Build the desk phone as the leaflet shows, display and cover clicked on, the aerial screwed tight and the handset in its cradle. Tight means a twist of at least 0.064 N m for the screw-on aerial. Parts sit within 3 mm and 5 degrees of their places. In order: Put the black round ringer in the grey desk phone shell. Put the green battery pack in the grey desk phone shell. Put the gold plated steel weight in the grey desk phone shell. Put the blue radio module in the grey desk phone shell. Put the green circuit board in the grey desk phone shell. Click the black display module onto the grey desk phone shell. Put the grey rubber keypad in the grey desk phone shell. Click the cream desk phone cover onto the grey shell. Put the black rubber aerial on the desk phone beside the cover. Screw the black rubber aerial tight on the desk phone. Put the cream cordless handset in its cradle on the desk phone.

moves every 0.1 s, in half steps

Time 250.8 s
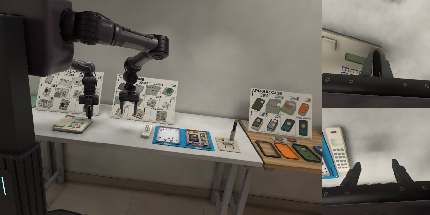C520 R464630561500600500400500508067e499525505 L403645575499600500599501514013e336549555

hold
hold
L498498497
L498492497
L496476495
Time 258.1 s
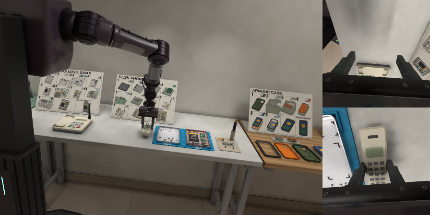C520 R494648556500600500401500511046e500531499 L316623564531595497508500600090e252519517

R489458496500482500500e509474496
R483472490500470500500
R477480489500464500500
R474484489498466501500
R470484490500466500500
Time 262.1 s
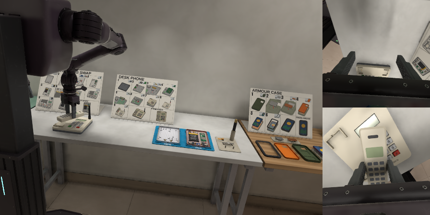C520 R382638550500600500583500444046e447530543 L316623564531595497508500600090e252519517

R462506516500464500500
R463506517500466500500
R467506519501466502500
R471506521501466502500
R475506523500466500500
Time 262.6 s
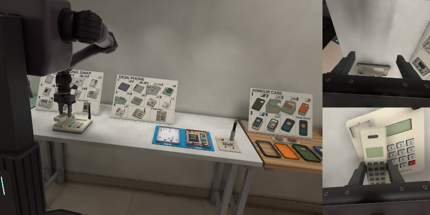C520 R373640556500600499597500474046e435530544 L316623564531595497508500600090e252519517

R478506524500466500500
R488512514503474500500e478512497
R500516503503486500500e494522495
R502514496500494500500e498518494
R502510496
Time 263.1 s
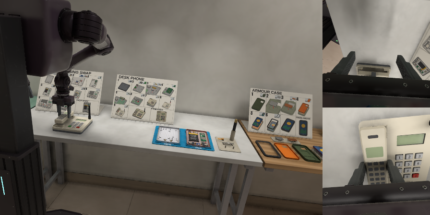C520 R370644559500600499600500491046e430532543 L316623564531595497508500600090e252519517

hold
hold
hold
hold
hold
R506498498
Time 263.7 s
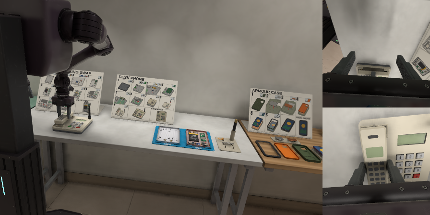C520 R370645559500600500600500491046e430533543 L316623564531595497508500600090e252519517

hold
hold
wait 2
R502500496
R502504496
R504504495
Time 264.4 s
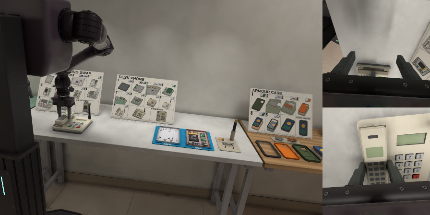C520 R371645559500600500600500491046e430533543 L316623564531595497508500600090e252519517

hold
R502500496
R502502496
hold
R500500497e502514496
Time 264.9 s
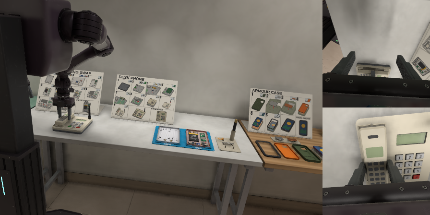C520 R371646558500600500600500491046e430534543 L316623564531595497508500600090e252519517

R500500497e504518495
R503502498e499514496
R502500499
R500502497
hold
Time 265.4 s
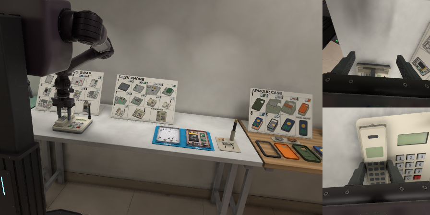C520 R371647558500600499600500491046e431537542 L316623564531595497508500600090e252519517

R503502498
R505504496
R503498498
hold
hold
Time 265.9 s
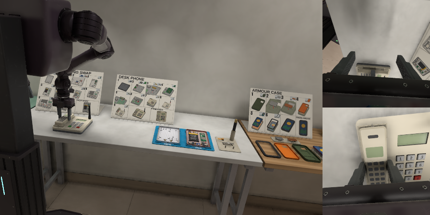C520 R371647558500600500600500491046e431537542 L316623564531595497508500600090e252519517

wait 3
R503498498
R503500498
hold
R502502499
hold
R500500497
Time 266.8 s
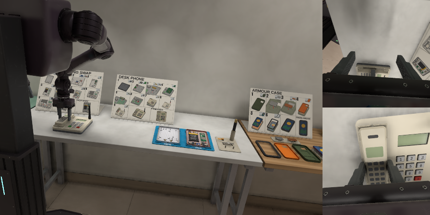C520 R371648558500600500600500491046e431537542 L316623564531595497508500600090e252519517

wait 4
R502500499
hold
R502502496
hold
R502502496
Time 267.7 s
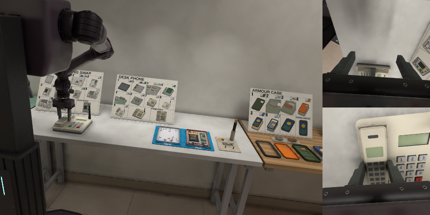C520 R371648558500600500600500491046e431537542 L316623564531595497508500600090e252519517

hold
hold
R502500496
R502500496498500501518
hold
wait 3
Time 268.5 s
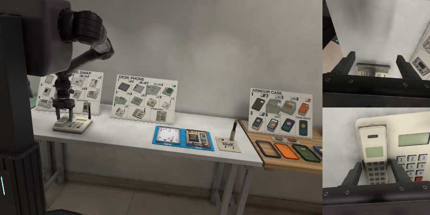C520 R371648558499600500600500491064e431538542 L316623564531595497508500600090e252519517

hold
R502496499
R502488499
R503476498
R503462498
R500450497500500500526
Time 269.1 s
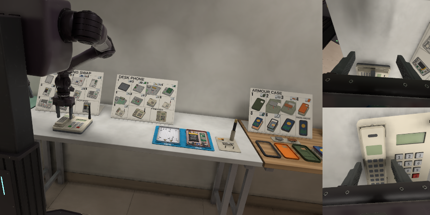C520 R371644558499600500600501491064e433535543 L316623564531595497508500600090e252519517

R500440497
R500436497499500498540
R500428497500500500540
R500422497500500500540
R502424499500500500540
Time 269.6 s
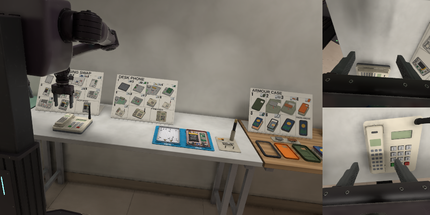C520 R371625558500600500600500491085e437525545 L316623564531595497508500600090e252519517

R502428499
R502440499e499454506
R502456499e494448505
R502476499
hold
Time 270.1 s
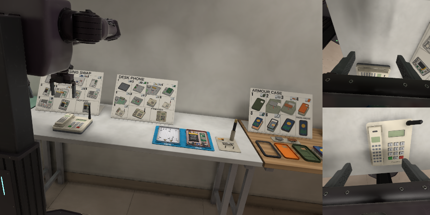C520 R371611559500600500600500491110e438514546 L316623564531595497508500600090e252519517

hold
R503500498
hold
hold
hold
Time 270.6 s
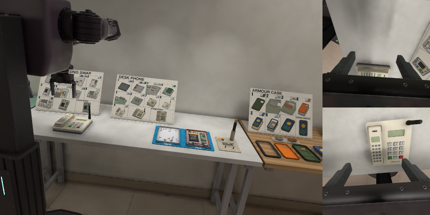C520 R371611559500600500600500491110e438514546 L316623564531595497508500600090e252519517

hold
hold
hold
hold
hold
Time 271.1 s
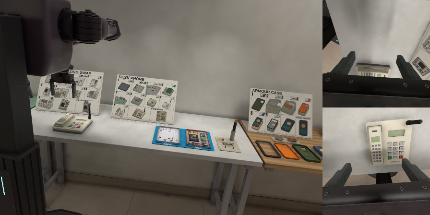C520 R371611559500600500600500491110e438514546 L316623564531595497508500600090e252519517

done
